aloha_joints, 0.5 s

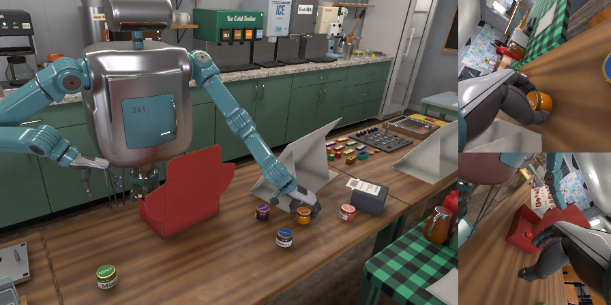R joints -10 61 1 134 -94 61 130, 317 -231 158, 16 10 -98, 17 98 13, 63, tips 15 8 125, 21 85 126, 4 86 126. L joints 53 15 -40 44 -7 -77 69, 609 361 26, -13 22 -97, -64 -76 -9, 42, tips 15 -16 124, 21 -73 125, 4 -73 125. Torso joints 340. Base. Camera 1212 -382 706, -74 51 -44, 55 83 4
[0.925, 0.259, -0.694, 0.776, -0.122, -1.348, 1.211, 0.44, 0.015, -0.016, 0.124, 0.021, -0.073, 0.125, 0.004, -0.073, 0.125, -0.166, 1.065, 0.024, 2.336, -1.644, 1.067, 2.268, 0.66, 0.015, 0.008, 0.125, 0.021, 0.085, 0.126, 0.004, 0.086, 0.126, 0.340, 0.000, 0.000, 0.000]

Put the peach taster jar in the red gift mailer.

[0.901, 0.332, -0.683, 1.016, -0.084, -1.495, 1.138, 0.29, 0.018, -0.047, 0.116, 0.020, -0.052, 0.120, 0.005, -0.062, 0.122, -0.167, 1.066, 0.026, 2.338, -1.643, 1.067, 2.269, 0.66, 0.015, 0.008, 0.125, 0.021, 0.086, 0.126, 0.004, 0.086, 0.126, 0.339, 0.000, 0.000, 0.000]
